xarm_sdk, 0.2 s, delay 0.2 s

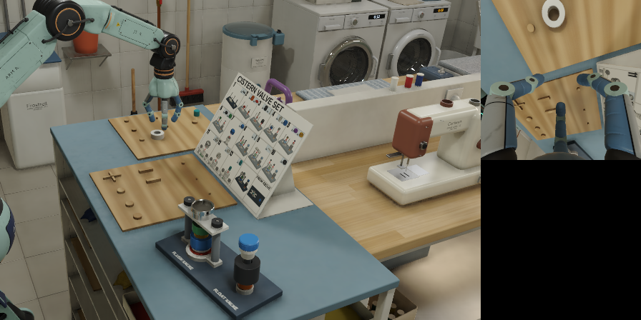R 568 207 125, 0 0 -100, 73 -69 0, 60, tips 0 -38 146, 32 19 146, -33 19 147. Base. Camera 102 -1386 902, 37 79 -48, 92 -39 6
arm.set_servo_cartesian([567.9, 206.6, 125.4, -179.9, 0.2, 46.8])
arm.set_gripper_position(356)
arm.move_thumb(0.0, -38.1, 146.4)
arm.move_index(32.4, 18.5, 146.3)
arm.move_middle(-32.9, 18.7, 146.9)
base.move(0.0, 0.0, 0.0)

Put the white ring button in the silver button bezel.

arm.set_servo_cartesian([575.6, 277.6, 100.1, -179.8, -0.1, 46.8])
arm.move_thumb(0.0, -37.9, 146.3)
arm.move_index(32.5, 18.5, 146.3)
arm.move_middle(-33.0, 18.9, 146.8)
base.move(0.0, 0.2, 0.0)
